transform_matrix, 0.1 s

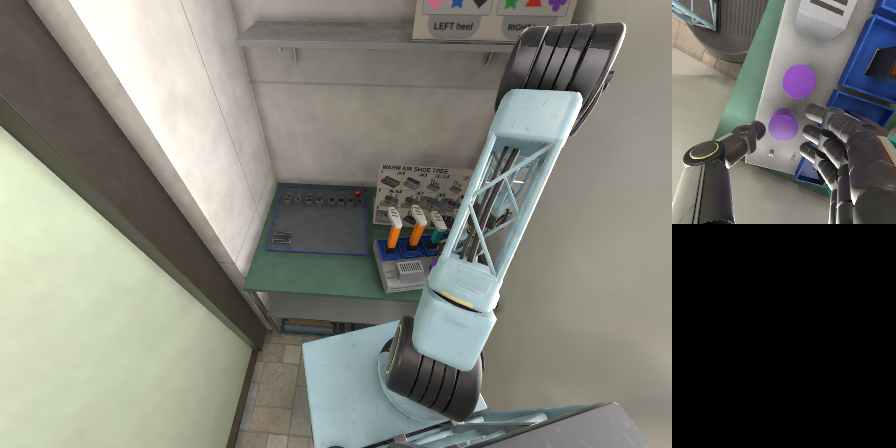R 395 -377 124, -1 5 -100, 99 16 0, 50, tips 0 -37 176, 30 35 178, 0 36 178, -30 35 178. Base. Camera 15 186 950, 62 -14 -77, -22 -98 0
matrix: -0.160 0.987 -0.010 0.395 0.986 0.160 0.045 -0.377 0.046 -0.003 -0.999 0.124; gripper: 0.050; thumb: 0.000 -0.037 0.176; index: 0.030 0.035 0.178; middle: 0.000 0.036 0.178; ring: -0.030 0.035 0.178
base: 0.000 0.000 0.000

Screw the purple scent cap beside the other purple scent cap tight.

matrix: -0.153 0.988 -0.009 0.395 0.987 0.153 0.046 -0.377 0.046 -0.002 -0.999 0.124; gripper: 0.047; thumb: 0.000 -0.035 0.176; index: 0.030 0.033 0.178; middle: 0.000 0.034 0.178
